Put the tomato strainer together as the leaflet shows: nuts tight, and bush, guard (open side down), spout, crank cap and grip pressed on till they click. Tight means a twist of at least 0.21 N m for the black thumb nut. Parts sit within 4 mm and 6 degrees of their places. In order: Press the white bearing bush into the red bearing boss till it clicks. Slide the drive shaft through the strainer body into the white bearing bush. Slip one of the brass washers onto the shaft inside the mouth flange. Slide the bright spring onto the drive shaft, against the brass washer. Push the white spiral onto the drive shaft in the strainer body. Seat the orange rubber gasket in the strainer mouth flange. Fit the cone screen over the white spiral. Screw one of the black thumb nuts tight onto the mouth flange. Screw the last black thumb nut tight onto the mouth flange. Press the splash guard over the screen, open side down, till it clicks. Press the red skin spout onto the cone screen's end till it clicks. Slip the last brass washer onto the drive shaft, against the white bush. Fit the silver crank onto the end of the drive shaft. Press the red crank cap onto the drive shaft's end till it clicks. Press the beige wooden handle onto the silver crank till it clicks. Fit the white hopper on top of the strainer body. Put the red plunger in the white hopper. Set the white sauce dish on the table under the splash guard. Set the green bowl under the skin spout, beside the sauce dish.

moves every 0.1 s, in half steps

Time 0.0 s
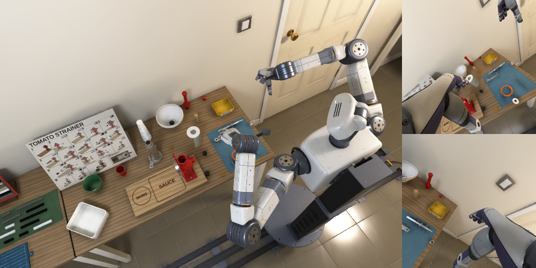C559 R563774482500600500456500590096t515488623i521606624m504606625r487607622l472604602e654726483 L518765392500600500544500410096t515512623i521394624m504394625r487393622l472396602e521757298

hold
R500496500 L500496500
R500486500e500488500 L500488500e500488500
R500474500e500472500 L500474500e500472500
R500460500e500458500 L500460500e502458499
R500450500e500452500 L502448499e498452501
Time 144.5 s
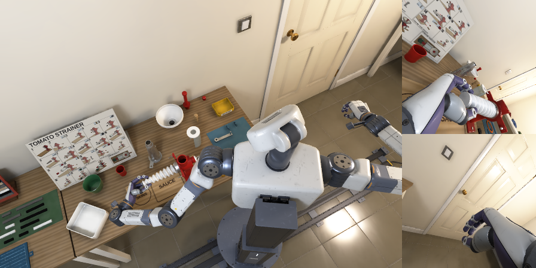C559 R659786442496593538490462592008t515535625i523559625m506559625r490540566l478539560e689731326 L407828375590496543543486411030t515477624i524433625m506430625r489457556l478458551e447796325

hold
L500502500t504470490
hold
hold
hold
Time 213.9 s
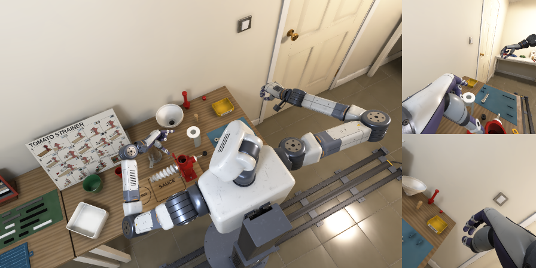C559 R564786473477593530444462574008t515535625i523559625m506559625r490540566l478539560e650731389 L440793416568573504475528407071t515512623i515396624m506456574r490460566l479461559e409794316

L471530576529556543500
L461528563526558541500
L452526552522558538500t500501500i500499500
L445524537521560536500
L441522526520562535500
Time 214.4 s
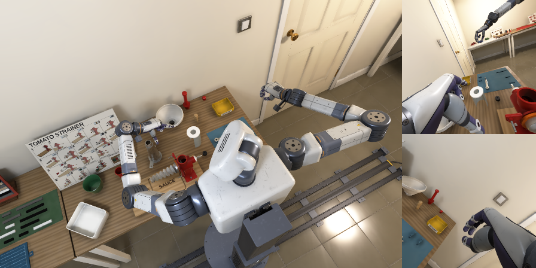C559 R564786473477593530444462574008t515535625i523559625m506559625r490540566l478539560e650731389 L430800430540591494426528439072t515512623i515395624m506456574r490460566l479461559e407784344

L434522512517564534500
L429522503516564535500
L423522495517562534500
L423524490517560532500
L435534488514548527500
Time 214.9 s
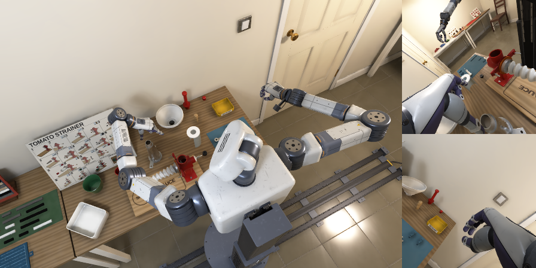C559 R564786473477593530444462573008t515535625i523559625m506559625r490540566l478539560e650731389 L411806431510599495401509489072t515512623i515396624m506456574r490460566l479461559e406770359

L456542489510534520500
L476534492506518512500
hold
hold
hold
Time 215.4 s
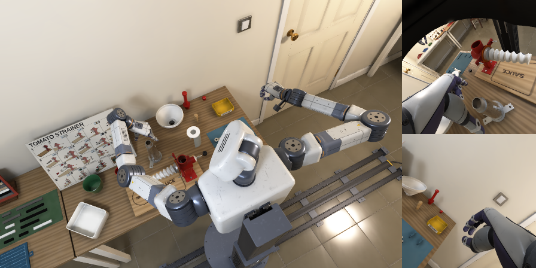C559 R564786473477593530444462573008t515535625i523559625m506559625r490540566l478539560e650731389 L404812429500600499400500505072t515512623i515396624m506456574r490460566l479461559e405769360

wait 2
Li501499500m500500504
Li504498500m499496522
Li507499500m499472544
Li507499500m500449543
Li504499500m501449526
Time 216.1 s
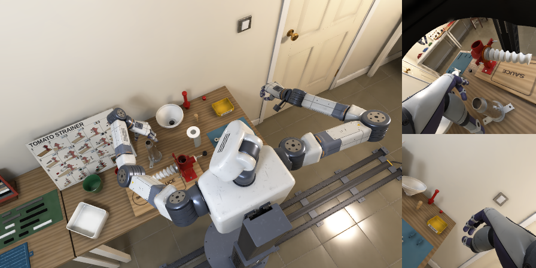C559 R564786473477593530444462573008t515535625i523559625m506559625r490540566l478539560e650731389 L404812429500600499400500505084t515512623i522396625m505431619r490460566l479461559e405769359

Lm501464507
Lm501483500
hold
L500504500t500495501i500505501m500504499
L500520500502500499500t500490501m500505500
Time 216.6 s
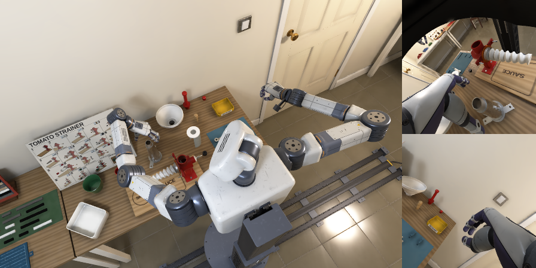C559 R564786473477593530444462573008t515535625i523559625m506559625r490540566l478539560e650731389 L404812429500600499400500505096t515511623i523396625m506396625r490460566l479461559e406769359

L500538500t500485501i500513500m500510500
L500552500t500488500i500512500m500513500
L500556500t500495500
L500552500t500497500m500505500
L500546500t500499500m500501500
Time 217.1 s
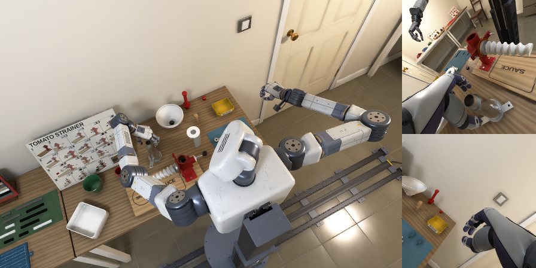C559 R564786473477593530444462573008t515535625i523559625m506559625r490540566l478539560e650731389 L404824429500600500400500505070t515496624i523411625m506411625r490460566l479461559e408772360

L500536500
L500526500
L499516498
L497510499
hold
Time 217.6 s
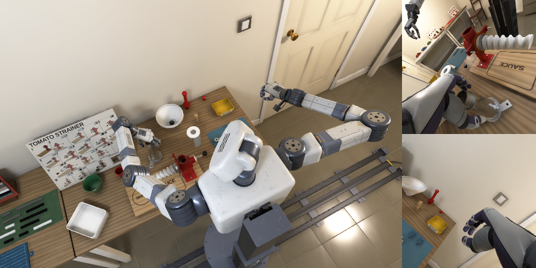C559 R564786473477593530444462573008t515535625i523559625m506559625r490540566l478539560e650731389 L404830429500600500400500505069t515495624i523411625m506411625r490460566l479461559e410773361

hold
hold
Lt500488500i500512500m500512500
hold
Lt500488500i500511500m500512500
Lt500490500i500512500m500512500
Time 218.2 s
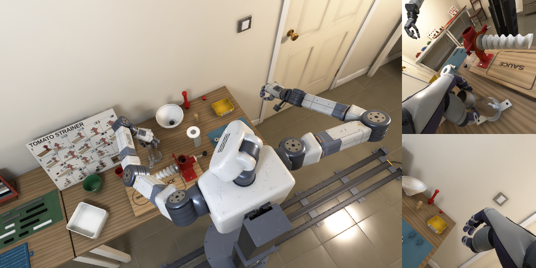C559 R564786473477593530444462573008t515535625i523559625m506559625r490540566l478539560e650731389 L404830429500600500400500505046t515484624i523423626m506423625r490460566l479461559e410773361

Lt500491500i500512500m500512500
Lt500498499i500502499m500501499
Lt501485497i499504498m500504498r500500498l500499498
Lt502473493i499509497m500508496r500500497l500500497
Lt502471492i499513497m500512496l501500497
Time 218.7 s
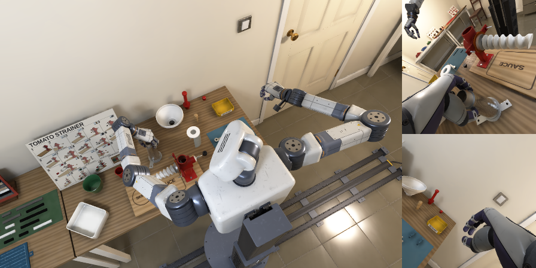C559 R564786473477593530444462573008t515535625i523559625m506559625r490540566l478539560e650731389 L404830429500600500400500505039t515480624i524426625m506427625r490460564l479461558e410773361

Lt503471491i498517496m500515495r500500497l501500497
Lt503471492r500500497
Lm499516495l500500498
Lm499515495r500500497l500500498
L500494500
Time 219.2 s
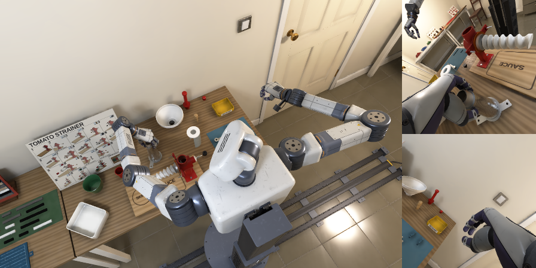C559 R564786473477593530444462573008t515535625i523559625m506559625r490540566l478539560e650731389 L404830429500600500400500505037t515480624i524427625m506428625r491460560l479461554e410773361

L499470498500496500500r500499497l500499498
L494444497499490498500
L479430495493470495500
L464430492486450491500r499499499l500499499
L453442488483434489500
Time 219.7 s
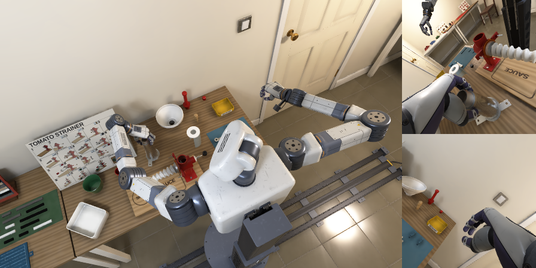C559 R564786473477593530444462573008t515535625i523559625m506559625r490540566l478539560e650731389 L401818428503600496401503486037t515480624i524427625m506428625r490459557l479460552e405771357

L451456483480430488500
L451466476477430487500r500499499l500499499
L451468471475430486500e471494452
L455466465473432482500
L460466458470434482500
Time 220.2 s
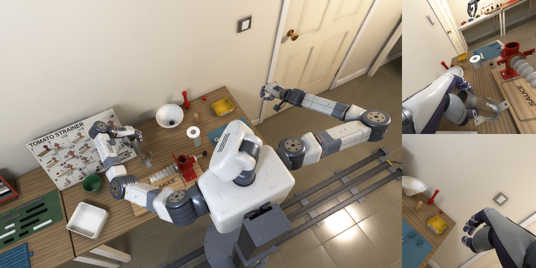C559 R564786473477593530444462573008t515535625i523559625m506559625r490540566l478539560e650731389 L389809422521596483426504433037t515480624i524427625m506428625r490458556l478458551e399770347

L464466449468436478500
L468464442467436476500
L469464435466438473500
L470466430462440470500
L473468426462442470500
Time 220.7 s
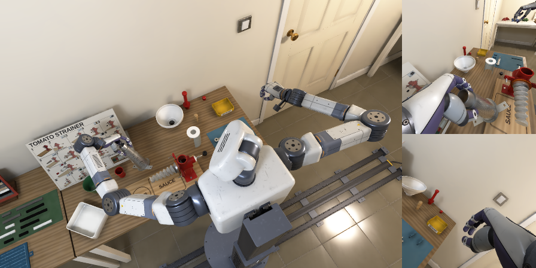C559 R564786473477593530444462573008t515535625i523559625m506559625r490540566l478539560e650731389 L382800407551583477470491405037t515480624i524428625m505428625r490458556l478458551e393770330

L475470421461442468500
L477474420460444467500
L478480419459446465500
L479488416457446464500
L479496416457448464500
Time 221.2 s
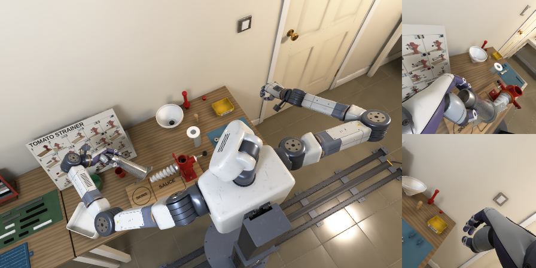C559 R564786473477593530444462573008t515535625i523559625m506559625r490540566l478539560e650731389 L378793388581557485510461409037t515480624i524428625m505428625r490458556l478458551e391768310

L478504419457450464500e497474425
L478514422456452462500e499472433
L476530427454454463500
L476546431451456462500
L475562439451458462500
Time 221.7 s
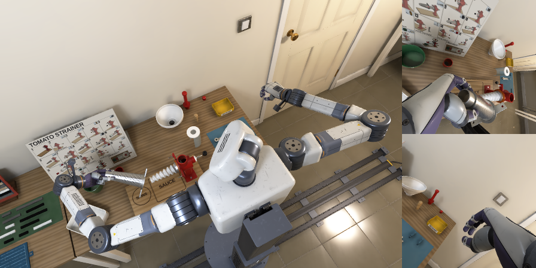C559 R564786473477593530444462573008t515535625i523559625m506559625r490540566l478539560e650730389 L373797370596527505525425439037t515480624i524428625m505428625r490458556l478458551e391763294

L475578443450458460500
L477592447450460460500
L482596453450462460500
L493602461451462462500
L508596471454464467500
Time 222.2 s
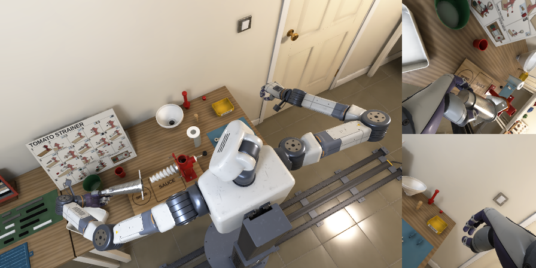C559 R564786473477593530444462573008t515535625i523559625m506559625r490540566l478539560e650730389 L367818359594503533509402483037t515480624i524428625m505428625r490458556l478458551e393769298

L529570492468476478500t502470491
L543536509483488489500
L536510513
hold
hold
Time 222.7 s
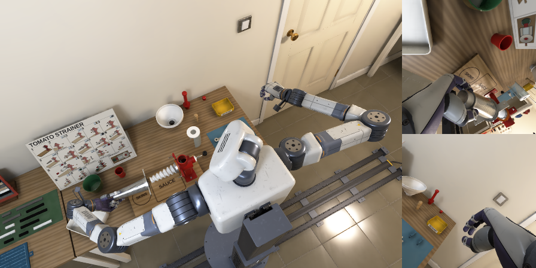C559 R564786473477593530444462573008t515535625i523559625m506559625r490540566l478539560e650730389 L374828359590500544500400499037t515480624i524428625m505428625r490458556l478458551e396773295

hold
L511500503503492496500
L527502509504486495500
L549502517504488495500e511494452
L563498526
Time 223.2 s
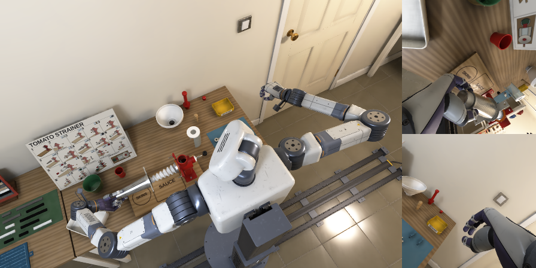C559 R564786473477593530444462573008t515535625i523559625m506559625r490540566l478539560e650731389 L378828361587498549499400497037t515480624i524428625m505428625r490458556l478458551e397773289

L571498533
L571498538
L571500538
L569498534
L560498530
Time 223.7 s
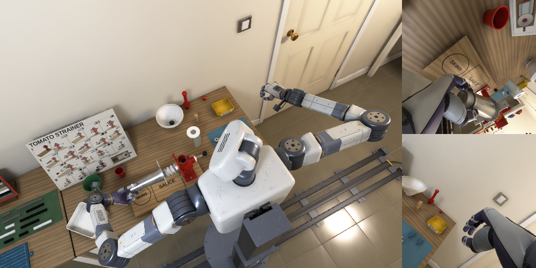C559 R564786473477593530444462573008t515535625i523559625m506559625r490540566l478539560e650731389 L396828370587497550498400497037t515480624i524428625m505428625r490458556l478458551e399772282

L554500526
L541500522
L530498514
L515498508
hold
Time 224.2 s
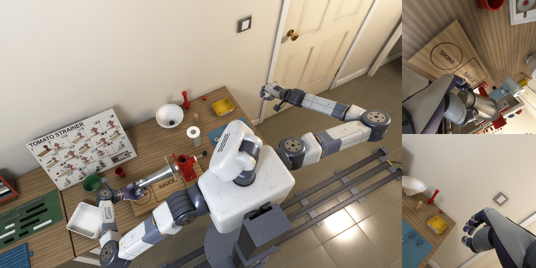C559 R564786473477593530444462573008t515535625i523559625m506559625r490540566l478539560e650731389 L405828374587497550498400497037t515480624i524428625m505428625r490458556l478458551e400773281

hold
L500498500
hold
L503498501499500498500
L505498502497500499500
L507498505
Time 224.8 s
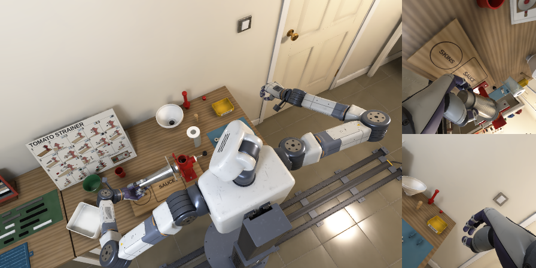C559 R564786473477593530444462573008t515535625i523559625m506559625r490540566l478539560e650731389 L406828374587497550498400498037t515480624i524428625m505428625r490458556l478458551e400773281

L507498505
L509498504
L508498503
L508500503
L505500502
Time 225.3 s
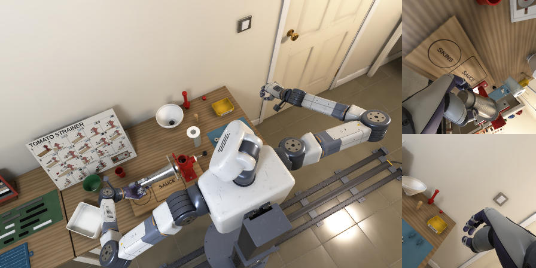C559 R564786473477593530444462573008t515535625i523559625m506559625r490540566l478539560e650731389 L407828375587498550499400498037t515480624i524428625m505428625r490458556l478458551e400773281

L506500503
L506498503
L508498503
L508498503
L506500503
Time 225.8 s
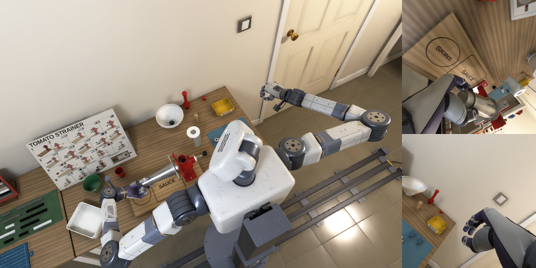C559 R564786473477593530444462573008t515535625i523559625m506559625r490540566l478539560e650731389 L409828376587498550499400498037t515480624i524428625m505428625r490458556l478458551e400773281

L506500503
L505500502
L505498502
L506498503
L509498504
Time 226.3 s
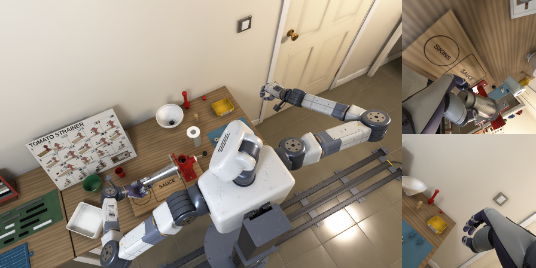C559 R564786473477593530444462573008t515535625i523559625m506559625r490540566l478539560e650731389 L410828377587498550499400498037t515480624i524428625m505428625r490458556l478458551e401773281

L512500505
L512500505
L509500504
hold
hold
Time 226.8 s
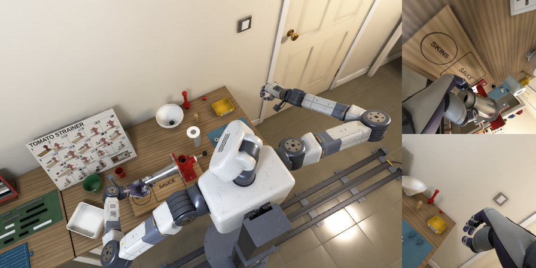C559 R564786473477593530444462573008t515535625i523559625m506559625r490540566l478539560e650731389 L412828378587498550498400498037t515480624i524428625m505428625r490458556l478458551e401774281

hold
L500500500500500500500t501484497i499508499m501507498
Lt501500500i500501500m500501500
L502500499t500502500i500498500m500498500
Lt500504500i500496500m500496500
Lt500510500i500490500m500490500r500501502l500501501
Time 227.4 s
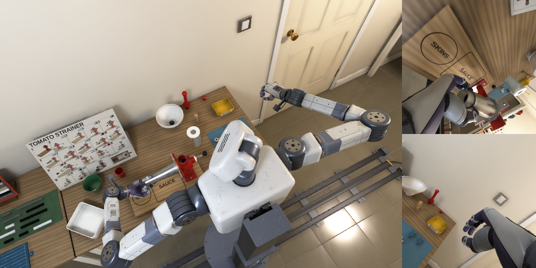C559 R564786473477593530444462573008t515535625i523559625m506559625r490540566l478539560e650731389 L412828378587498550499400498043t515483624i524424625m505425625r490458556l478458551e401774281

Lt500514500i499483500m500483500r500503503l501502505
L500500500t500510500i499483499m501483500r500501506l500501504
Li499491499m501490499r500501504l501502504
Li500501500m501500500r500500503l500501504
Li500505500m500504500r500500502l501501504
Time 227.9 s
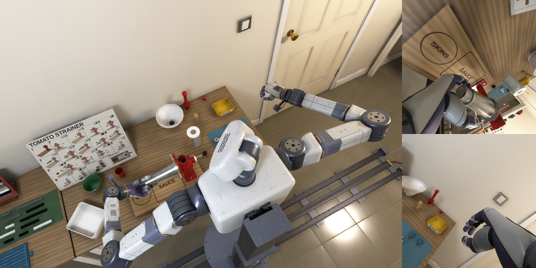C559 R564786473477593530444462573008t515535625i523559625m506559625r490540566l478539560e650731389 L412828378587498550498400498074t515495624i523407625m506407625r490460562l479461556e401774281

Lm500504501r500500502l500500503
Li500502500r500500502
L487500493m500501500r500500502
L464500483r500500502
L456500467503502510500t500502500i500497500m500498500
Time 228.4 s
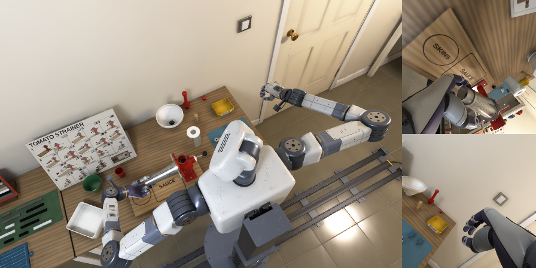C559 R564786473477593530444462573008t515535625i523559625m506559625r490540566l478539560e650731389 L410828376587498550498400498069t515496624i523411625m506411625r490460565l478461559e401773281

L471504452508506528500
L507510449511510544500t500505500i500496500m500495500
L554514461512512550500
L587516477510512551500t500504500i500496500m500496500
L602516492508508546500
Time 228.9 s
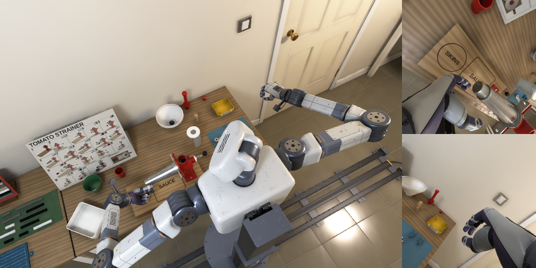C559 R564786473477593530444462573008t515535625i523559625m506559625r490540566l478539560e650731389 L415832366587523544531406489080t515501624i523406625m506406625r490460566l478461559e399759271

L598514501508506537500t500502500m500498500
L586514505505504527500i500499500
L572514508504502521500t500502500i500498500m500498500
L563512508502500517500
L565512509500500518500m500498500
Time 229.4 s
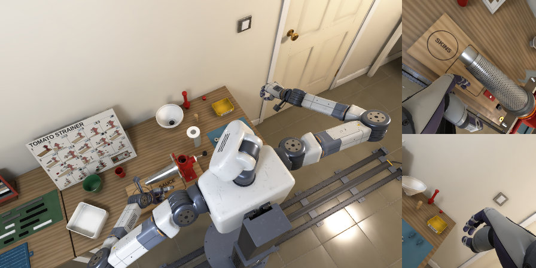C559 R564786473477593530444462573008t515535625i523559625m506559625r490540566l478539560e650731389 L435836367581541542551416484086t515504624i523402625m507403625r490460566l478461559e399756270

L571514511500500518500t500501500
L578516516500500518500t500502500i500499500m500498500
L584518519498500519500
L594520526499500521500t500502500i500498500m500498500
L601520531499500523500
